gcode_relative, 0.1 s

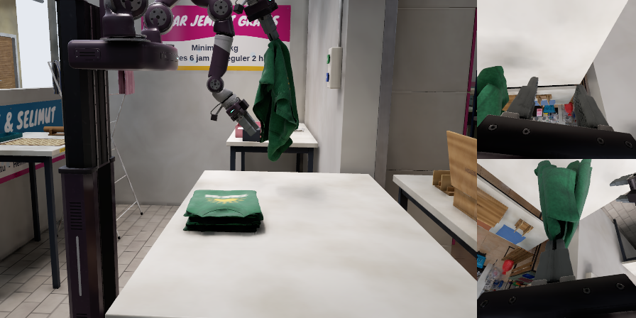R 478 58 533, 45 21 -87, -76 60 -24, 3. L 409 237 200, 65 4 -76, 13 98 17, 56. Base. Camera 472 -1478 400, -7 98 -18, 100 7 1

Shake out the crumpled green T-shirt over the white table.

T1 G91 G1 X0.0 Y0.0 Z0.0 A0.0 B0.0 C0.0 S0.0
T2 G91 G1 X-1.8 Y-16.3 Z-1.2 A-1.5 B-2.8 C-1.3 S52.0
